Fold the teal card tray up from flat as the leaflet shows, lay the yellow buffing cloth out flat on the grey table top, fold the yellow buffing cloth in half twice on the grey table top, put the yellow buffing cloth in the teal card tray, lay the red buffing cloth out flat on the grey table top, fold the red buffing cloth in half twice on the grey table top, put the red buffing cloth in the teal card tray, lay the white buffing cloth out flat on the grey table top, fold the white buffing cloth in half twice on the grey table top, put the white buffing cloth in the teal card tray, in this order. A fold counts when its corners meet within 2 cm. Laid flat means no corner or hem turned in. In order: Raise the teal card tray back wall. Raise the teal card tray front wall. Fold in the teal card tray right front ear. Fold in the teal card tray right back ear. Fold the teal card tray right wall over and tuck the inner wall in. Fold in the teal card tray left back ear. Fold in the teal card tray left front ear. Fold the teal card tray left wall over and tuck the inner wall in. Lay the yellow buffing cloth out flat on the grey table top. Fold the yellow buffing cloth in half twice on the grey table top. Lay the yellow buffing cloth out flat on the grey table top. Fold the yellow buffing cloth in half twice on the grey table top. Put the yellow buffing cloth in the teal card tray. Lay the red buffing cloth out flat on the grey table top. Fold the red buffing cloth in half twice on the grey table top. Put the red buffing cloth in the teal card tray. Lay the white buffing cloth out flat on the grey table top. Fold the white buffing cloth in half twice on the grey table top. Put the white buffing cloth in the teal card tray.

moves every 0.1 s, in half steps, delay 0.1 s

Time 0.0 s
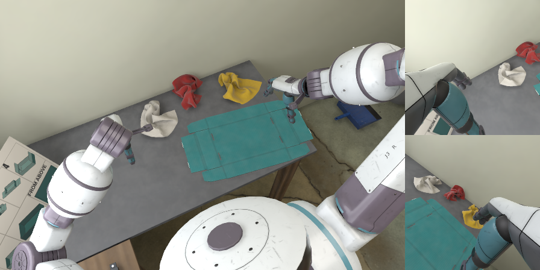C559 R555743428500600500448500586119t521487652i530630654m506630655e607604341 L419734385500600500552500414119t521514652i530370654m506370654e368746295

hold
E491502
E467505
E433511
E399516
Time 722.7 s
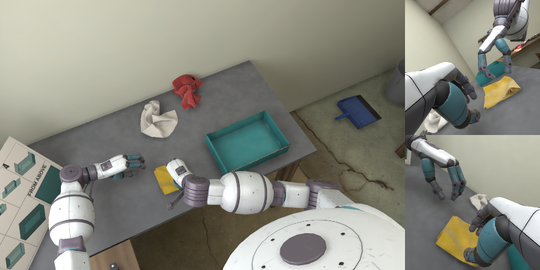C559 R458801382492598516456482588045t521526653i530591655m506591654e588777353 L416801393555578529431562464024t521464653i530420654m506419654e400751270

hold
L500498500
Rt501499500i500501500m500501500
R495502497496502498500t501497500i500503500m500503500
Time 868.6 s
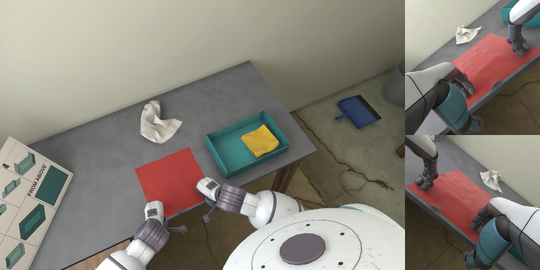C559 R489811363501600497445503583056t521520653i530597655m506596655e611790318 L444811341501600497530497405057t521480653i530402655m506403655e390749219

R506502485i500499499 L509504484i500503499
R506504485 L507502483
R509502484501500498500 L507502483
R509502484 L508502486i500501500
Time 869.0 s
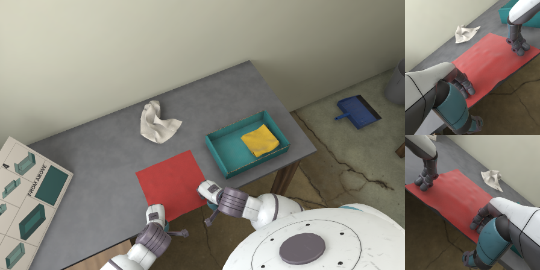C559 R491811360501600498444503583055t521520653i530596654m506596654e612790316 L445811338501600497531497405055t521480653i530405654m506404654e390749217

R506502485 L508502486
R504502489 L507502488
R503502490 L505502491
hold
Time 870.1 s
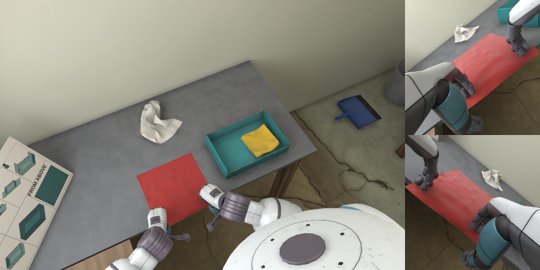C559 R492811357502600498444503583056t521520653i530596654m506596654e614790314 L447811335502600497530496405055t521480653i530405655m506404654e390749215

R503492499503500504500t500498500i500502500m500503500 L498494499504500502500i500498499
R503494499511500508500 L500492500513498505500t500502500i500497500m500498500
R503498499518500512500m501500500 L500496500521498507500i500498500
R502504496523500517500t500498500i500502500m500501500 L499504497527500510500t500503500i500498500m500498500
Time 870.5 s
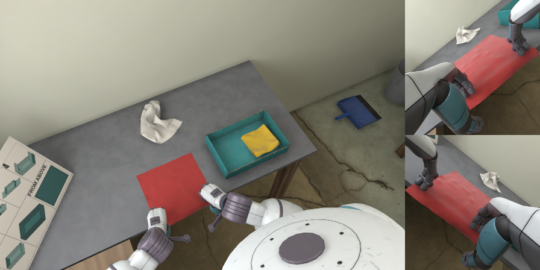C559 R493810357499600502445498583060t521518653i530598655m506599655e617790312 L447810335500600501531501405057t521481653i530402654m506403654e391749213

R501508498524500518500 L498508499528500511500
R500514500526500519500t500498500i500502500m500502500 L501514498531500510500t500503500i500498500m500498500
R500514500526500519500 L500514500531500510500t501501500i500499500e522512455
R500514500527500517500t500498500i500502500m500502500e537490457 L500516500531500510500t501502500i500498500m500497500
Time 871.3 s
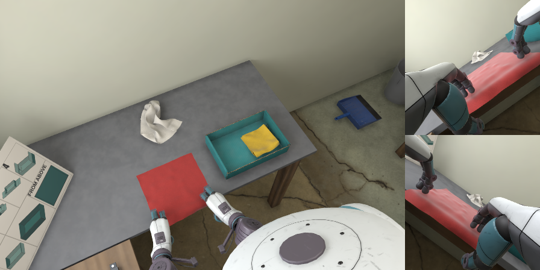C559 R491813359475590537450455574067t521514653i530601655m506601655e631787295 L446814337487590541528543414067t522486653i530398654m506398654e400754195

R494518511527500517500t500499500i500501500m500501500 L496518511530500512500m500499500
R494518511527500517500t500497500i500502500m500503500 L494518511530500512500t500502500i500497500m500498500
R494518511526500519500t500499500m500501500 L496518512531500510500i500499500
R491516513523500517500m500501500 L494516515527500508500i500499500
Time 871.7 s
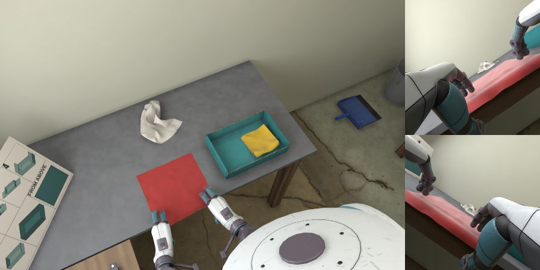C559 R490816361465577552457437564071t521512653i530603655m506604655e632787284 L445816340480578559524562426071t521488653i530396655m506396654e408760190

R487514516518500512500 L494514519521500507500
R488510518513500509500 L494510519513500505500
R492506514508500507500 L496506516508500502500
R496502507 L498500508506500501500
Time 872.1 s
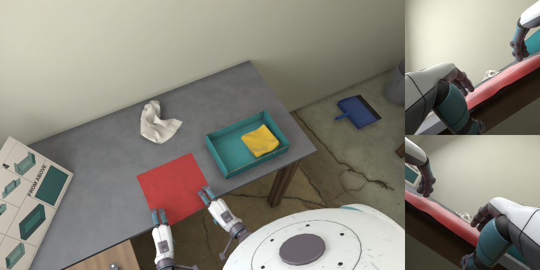C559 R487819365457565562464424554073t521512653i530604655m506605655e628789278 L443819344477567571520575437073t521489653i530395654m506395654e414767190

hold
hold
hold
R500498500501502498500t500502500i500499500m500498500 Lt500498500i500502500m500501500
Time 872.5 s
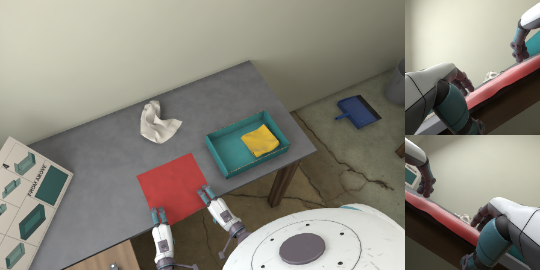C559 R487819365457564563464423554073t521512653i530604655m506605655e627789278 L443818345477565572520576438073t521489653i530395655m506395654e415767190

R501496498t500505500i500495500m500495500 L503500499t500495500i500505500m500505500
R503494499t500505500m500495500 L502498496502500501500t500494500i500505500
R504494500t500505500i500495500m500495500 L502496496t500495500i500505500m500505500
R504494500t500504500i500495500m500495500 L502496496t500496500i500505500m500504500
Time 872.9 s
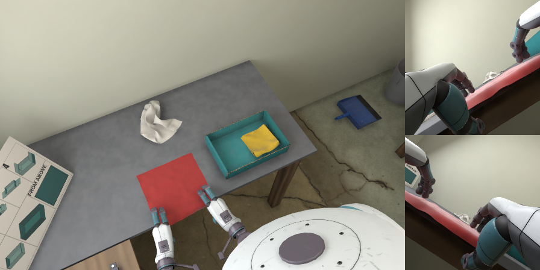C559 R487818365458564564464424554065t521515653i530600655m506601655e627789278 L444818345477565573520576438065t521485653i530399655m506399654e415767190

R504496497t500504500i500495500m500495500 L502496496t500496500i500505500m500504500
R502496496t500504500i500495500m500495500 L500496496i500505500m500504500
R503494495t500504500i500495500m500495500 L500494496t500496500i500505500m500504500e491492500
R503494495t500504500i500495500m500495500 L501494494t500496500i500505500m500504500
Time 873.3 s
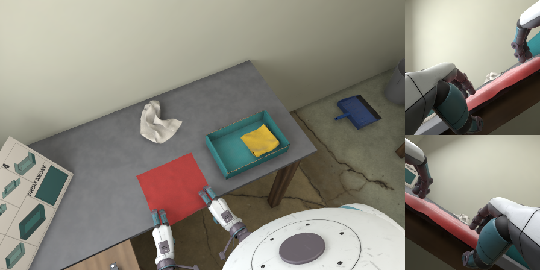C559 R488817365458564564464424554054t521520653i530595655m506594655e628789277 L444817344476564573520577439054t522480653i530406655m506404654e415766189

R503496495t500504500i500495500m500495500 L501494494t500496500i500505500m500504500
R503496495t500504500i500495500m500495500 L503494495t500496500i500505500m500504500
R503494495t500504500i500495500m500495500 L502494496t500495500i500505500m500504500
R502494496t500504500i500495500m500496500 L500496496i500505500m500504500
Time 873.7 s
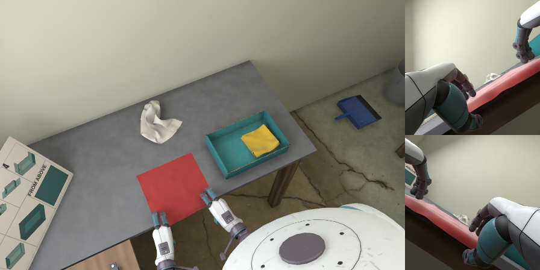C559 R488816364458564564464424554041t521526653i530587655m506587655e629788276 L444816343477564573520577439043t522475653i530413655m506410654e414765189

R502496496t500505500i500495500m500496500 L500496496t500495500i500505500m500504500
R504496497t500504500i500495500m500496500 L500496496i500504500m500504500
R505498496t500505500i500495500m500495500 L502496496t500495500i500505500m500505500
R503498495t500505500i500496500m500495500 L503496495i500504500
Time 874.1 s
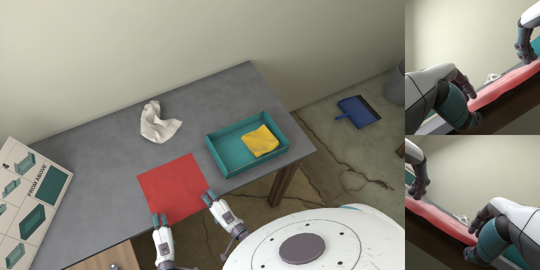C559 R489815363458565564464424554031t521530653i530582655m506582655e630788276 L444815342476564573520577439033t522470653i530418655m506415654e413764188

R502498496t500506500i500496500m500495500 L503496495t499495500i500505500m500505500
R502496496i500496500m500495500 L501496494t499496500i500505500
R502496496t500505500i500495500m500495500 Lt500495500i500505500m500505500
R502498496t500505500i500495500m500495500 L502498496t500495500i500505500m500504500
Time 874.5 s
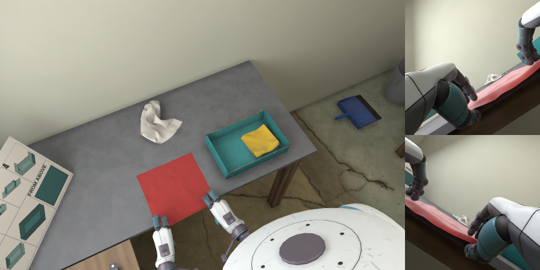C559 R490814362458564564464424554018t522537653i530575655m506575655e631787275 L445814341476564573520577439021t521464653i530425655m506421654e413764187

R502498496t500505500i500495500m500495500 L502498496t500495500i500505500m500504500
R502498496t500505500i500494500m500494500 L502498496t500495500i500506500m500504500
R502498496t500505500i500493500m500494500 L502498496t500495500i500506500m500504500
Rt500505500i500492500m500494500 Lt500495500i500506500m500504500
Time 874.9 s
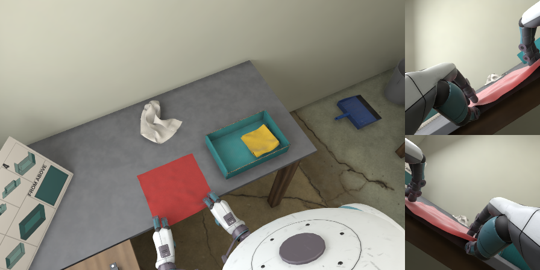C559 R490814362458564564464424554007t522542653i530570655m506569655e631787275 L445814340476564573520577439010t522459653i530431655m506426654e413764186

Rt500505500i500492499m500494500 Lt500495500i500506499m500504500
R500500500t499506499m500495499 Lt500495500i500506499m500504500
Rt499507499m500496499 Lt500494500m500504501
Rt500503499m500498499 Lt500493499i500502499m500505500
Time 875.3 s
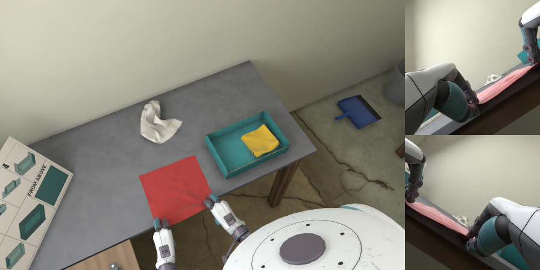C559 R490813361458564564464423553000t521546654i530564655m506563655e631787275 L445814340476564573520577439001t521455654i530435656m506431654e413763186

Rt501506498i500494498m500497498 Lt500496499m500506500
Rt501509497i499491497m500495498 Lm500507499
Rt501512496i499490496 Lt500493498i500504499m500502499
Rm501495498 Lt501488497i500506498m500502498
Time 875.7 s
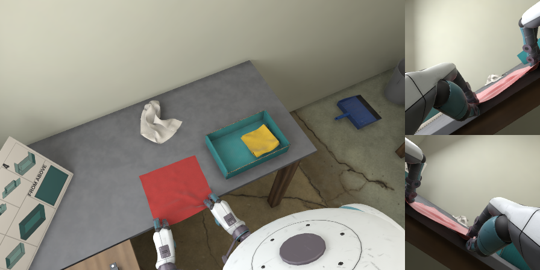C559 R490813361458564564464423553000t521547654i530564655m505563655e631787275 L445813340476564573520577439000t521456655i530437655m506434656e413763186

Lt501484496i499508497m501503497
Rt501511497 Lt501484495i499510496m501505497
hold
R500502500
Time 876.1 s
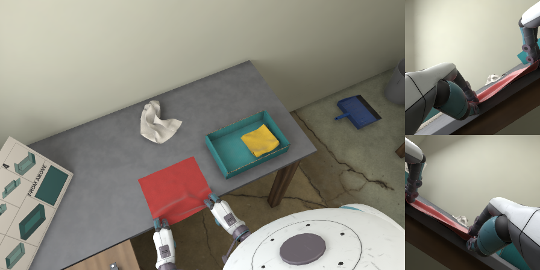C559 R490813361458564564464423553000t521548653i530564655m506563655e631787275 L445813340476564573520577439000t521453654i530435656m506434655e413763186

hold
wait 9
R499494502496500498500 L497494501496502498500
R497484505493500496500 L494484503493502496500
R494470511488500493500 L491470509487504495500t501487496
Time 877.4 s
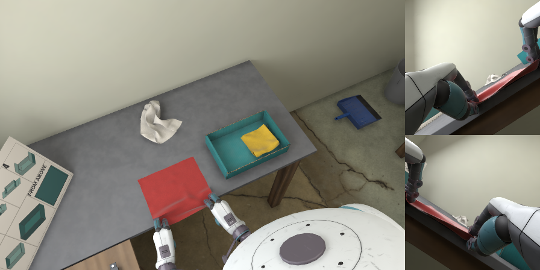C559 R490812361458566563464425555000t521548653i530564655m506562655e631787275 L445813340477565572520576438000t521452654i530434656m506436653e411762186

R495464513484500491500 L492462514485506494500
R493460517481500492500 L492458519483506493500
R491462520480498491500 L491460520480504491500e452466529
R490462522478498490500 L490460522478504490500
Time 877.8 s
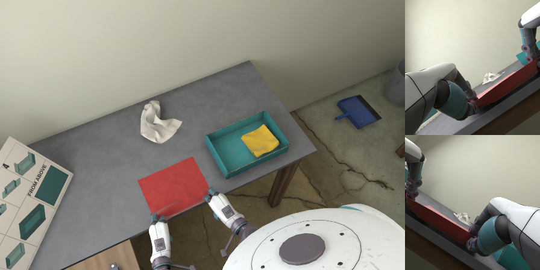C559 R489806364462573556460432562000t521548653i530564655m506562655e630788280 L444806342482573566520569430000t521452654i530435656m506437653e406758188

R489464524478498490500 L489464524479504489500
R488466526478496490500e484498592 L490466527479502489500
R487468525478496490500 L489468528478502490500
R487472527476498489500 L488472530478502490500
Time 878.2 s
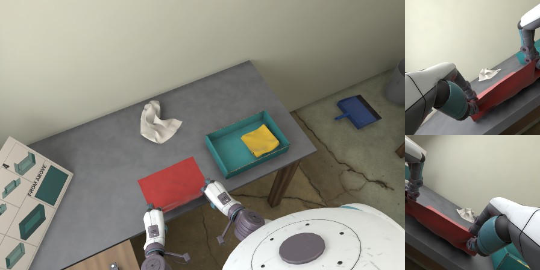C559 R487799368466583543455445570000t521548653i530564655m506562655e628788297 L442799347489583555523556420000t521452654i530435656m506437653e397751196

R486478529476498489500 L488478530477502488500
R485480533478498490500 L486480529477502488500
R485482533478498490500 L486482531479502489500
R485484533478498490500e461492572 L485484533479502489500e470468554
